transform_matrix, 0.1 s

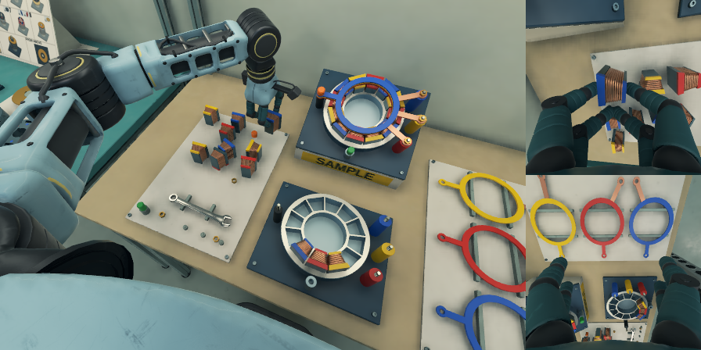R 414 -340 1131, 0 0 -100, -100 0 0, 112, tips 19 -66 131, 19 66 131, -19 66 131, -19 -66 131. L 571 203 995, 14 -2 -99, -98 13 -14, 26, tips 19 20 130, 19 -22 131, -19 -5 130, -19 5 130. Base. Camera 120 26 1444, 51 21 -83, 38 -93 0
right matrix: -0.004 -1.000 -0.003 0.414 -1.000 0.004 0.001 -0.340 -0.001 0.003 -1.000 1.131; gripper: 0.112; thumb: 0.019 -0.066 0.131; index: 0.019 0.066 0.131; middle: -0.019 0.066 0.131; ring: -0.019 -0.066 0.131
left matrix: -0.130 -0.981 0.141 0.571 -0.991 0.129 -0.017 0.203 -0.001 -0.142 -0.990 0.995; gripper: 0.026; thumb: 0.019 0.020 0.130; index: 0.019 -0.022 0.131; middle: -0.019 -0.005 0.130; ring: -0.019 0.005 0.130
base: 0.000 0.000 0.000

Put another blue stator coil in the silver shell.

right matrix: -0.004 -1.000 -0.002 0.413 -1.000 0.004 0.001 -0.340 -0.001 0.002 -1.000 1.131
left matrix: -0.278 -0.952 0.132 0.553 -0.961 0.275 -0.039 0.179 0.001 -0.137 -0.991 1.021; gripper: 0.012; thumb: 0.019 -0.004 0.119; index: 0.019 0.015 0.110; middle: -0.019 0.029 0.104; ring: -0.019 -0.029 0.104
